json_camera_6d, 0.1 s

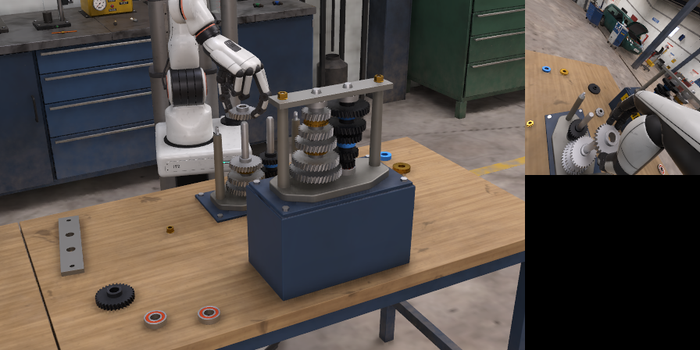R -50 -175 1794, 2 91 42, 91 16 -39, 59, tips 22 24 177, 35 104 178, 9 105 178, -14 61 80, -31 60 72. Base. Camera 1676, -2 -90 -43
{"arm": {"position": [-0.050, -0.175, 1.794], "rotation": [0.422, -0.384, 0.821, 0.906, 0.160, -0.391], "gripper": 0.059, "thumb": [0.022, 0.024, 0.177], "index": [0.035, 0.104, 0.178], "middle": [0.009, 0.105, 0.178], "ring": [-0.014, 0.061, 0.080], "little": [-0.031, 0.060, 0.072]}, "base": [0.000, 0.000, 0.000]}

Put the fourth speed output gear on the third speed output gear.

{"arm": {"position": [-0.047, -0.167, 1.804], "rotation": [0.421, -0.395, 0.817, 0.907, 0.161, -0.390], "gripper": 0.044, "thumb": [0.024, 0.054, 0.171], "index": [0.032, 0.088, 0.175], "middle": [0.009, 0.091, 0.174], "ring": [-0.014, 0.061, 0.079], "little": [-0.030, 0.060, 0.072]}, "base": [0.000, 0.000, 0.000]}
